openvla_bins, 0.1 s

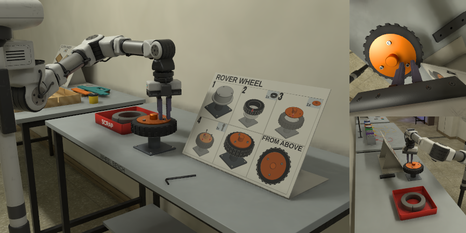R -36 -2 1253, 1 97 26, 97 -8 24, 16. Base. Camera 438, 0 -97 -25

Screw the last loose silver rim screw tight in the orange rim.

128 128 128 128 128 128 1 128 128 128
